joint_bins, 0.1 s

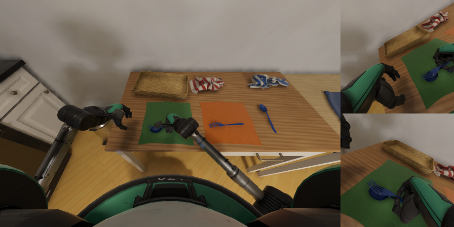R joints 4 18 -42 115 1 -65 50, 385 20 837, -2 31 -95, 100 7 0, 0, tips 18 39 106, 19 51 107, 7 44 67, -10 41 60, -21 41 55. L joints -14 32 -2 140 25 -79 29, 364 198 935, -1 -17 -98, -100 1 0, 47, tips 15 -16 124, 23 -78 125, 6 -78 125, -10 -40 66, -21 -39 59. Torso joints 330. Base. Head 0 52. Camera 95 0 1377, 58 0 -82, 0 -100 0

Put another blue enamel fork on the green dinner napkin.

128 128 128 128 128 128 128 0 128 128 128 128 128 128 128 128 128 128 128 128 128 128 128 128 128 128 128 128 128 128 124 128 128 128 128 128 128 128 128 128 128 128 128 128 128 128 128 128 128 128 128 128
